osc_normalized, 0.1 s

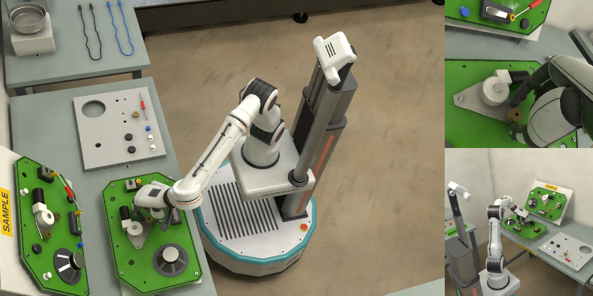R 590 289 53, 0 0 -100, 73 -68 0, 13, tips 12 42 177, 31 89 179, 9 64 99, -14 58 89, -30 58 79. Base. Camera 690 1105 1601, -23 -55 -80, -96 26 9

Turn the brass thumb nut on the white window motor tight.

[0.000, 0.000, 0.000, 0.000, 0.000, 0.000, 0.99, 0.004, 0.013, -0.005, -0.002, -0.007, -0.005, 0.000, 0.000, 0.000, 0.000, 0.000, 0.000, 0.000, 0.000, 0.000, 0.000, 0.000, 0.000]
